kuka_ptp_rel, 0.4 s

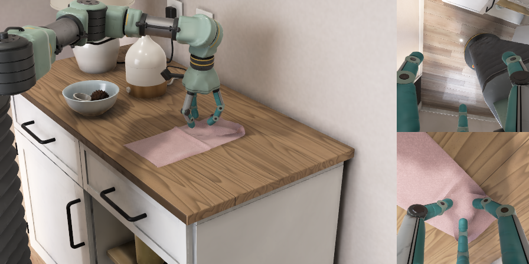R joints 88 2 96 87 62 106 88, 459 -522 39, 6 6 -100, 86 -52 3, 41, tips 0 -29 147, 25 14 147, -24 14 147. L joints 117 38 -78 124 -99 125 -42, 331 148 298, 0 0 -100, 0 -100 0, 142, tips 0 82 147, 71 -41 147, -71 -41 147. Torso joints 298. Camera -1073 -762 757, 89 14 -44, 15 -99 0

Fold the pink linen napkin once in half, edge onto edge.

R: PTP_REL {A1 1.14, A2 0.96, A3 3.12, A4 0.06, A5 1.35, A6 -0.50, A7 -10.08}
R: GRIP(41.5)
